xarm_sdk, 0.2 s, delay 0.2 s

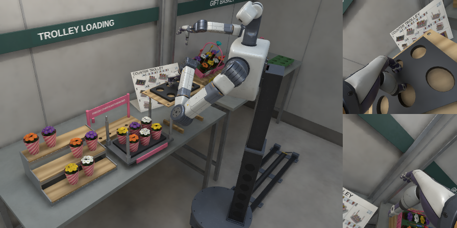R 580 -480 484, 37 -21 -91, 78 -45 42, 96, tips 15 -12 123, 21 106 124, 4 106 125, -13 107 122, -28 104 102. L 443 -16 317, 1 -1 -100, -93 36 -1, 35, tips 15 -21 124, 24 -71 125, 7 -72 125, -10 -40 59, -21 -38 54. Base. Camera -88 1512 1132, 29 -80 -53, -93 -37 6
right.set_servo_cartesian([579.8, -480.2, 484.0, 154.9, 0.1, 60.1])
right.set_gripper_position(850)
right.move_thumb(15.0, -12.0, 123.1)
right.move_index(21.1, 105.7, 124.2)
right.move_middle(4.0, 106.2, 125.3)
right.move_ring(-12.5, 106.7, 121.6)
right.move_little(-28.1, 104.4, 102.2)
left.set_servo_cartesian([443.1, -16.0, 317.2, -179.4, -0.4, -111.1])
left.set_gripper_position(311)
left.move_thumb(14.6, -21.4, 124.2)
left.move_index(23.6, -71.3, 125.4)
left.move_middle(6.6, -71.7, 125.4)
left.move_ring(-10.2, -40.2, 59.2)
left.move_little(-20.7, -38.2, 54.3)
base.move(0.0, 0.0, 0.0)

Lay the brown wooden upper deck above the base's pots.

right.set_servo_cartesian([579.2, -479.8, 484.8, 154.8, 0.1, 60.0])
left.set_servo_cartesian([476.0, 75.7, 339.9, -179.7, -0.3, -111.9])
left.set_gripper_position(183)
left.move_thumb(18.1, -49.2, 116.1)
left.move_index(22.0, -56.6, 121.4)
left.move_middle(6.0, -58.0, 120.8)
left.move_ring(-10.5, -40.4, 58.6)
left.move_little(-20.0, -38.1, 54.6)
base.move(0.1, 0.2, 0.0)
